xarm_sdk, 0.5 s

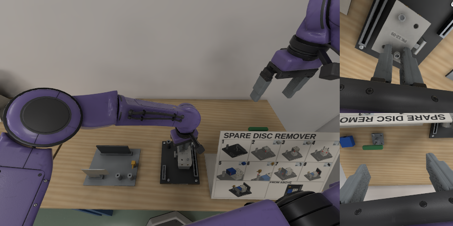R 353 -383 383, 0 0 -100, 10 99 0, 94. L 391 -142 98, 0 0 -100, -9 100 0, 18. Base. Camera 125 -20 658, 63 -16 -76, -24 -97 0
right.set_servo_cartesian([352.9, -383.1, 382.7, 180.0, 0.2, 174.0])
right.set_gripper_position(850)
left.set_servo_cartesian([390.7, -141.9, 98.2, -180.0, 0.0, -174.8])
left.set_gripper_position(159)
base.move(0.0, 0.0, 0.0)

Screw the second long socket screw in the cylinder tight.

right.set_servo_cartesian([353.0, -383.0, 382.7, 180.0, 0.2, 174.0])
left.set_servo_cartesian([391.0, -141.1, 98.0, -180.0, 0.0, -174.9])
left.set_gripper_position(65)
